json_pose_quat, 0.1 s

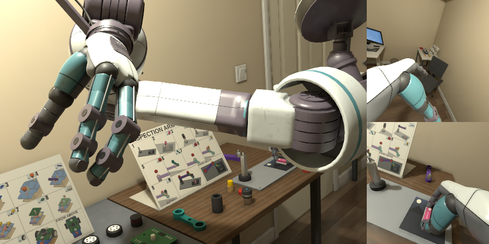R 652 -346 34, -6 28 -96, 99 13 -2, 25, tips 22 26 153, 22 87 155, 9 56 80. L -49 818 583, -8 71 -70, 99 10 0, 119, tips 21 14 152, 30 -130 154, 6 -130 154. Base. Camera -490 946 720, 79 -55 -27, -59 -80 -10
{"right": {"position": [0.652, -0.346, 0.034], "rotation": [0.116, -0.652, -0.744, -0.086], "gripper": 0.025, "thumb": [0.022, 0.026, 0.153], "index": [0.022, 0.087, 0.155], "middle": [0.009, 0.056, 0.080]}, "left": {"position": [-0.049, 0.818, 0.583], "rotation": [0.290, -0.616, -0.684, -0.260], "gripper": 0.119, "thumb": [0.021, 0.014, 0.152], "index": [0.030, -0.130, 0.154], "middle": [0.006, -0.130, 0.154]}, "base": [0.000, 0.000, 0.000]}

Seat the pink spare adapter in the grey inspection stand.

{"right": {"position": [0.651, -0.348, 0.032], "rotation": [0.128, -0.648, -0.743, -0.109], "gripper": 0.010, "thumb": [0.022, 0.030, 0.152], "index": [0.022, 0.083, 0.154], "middle": [0.009, 0.055, 0.083]}, "left": {"position": [-0.048, 0.818, 0.583], "thumb": [0.021, 0.013, 0.152]}}
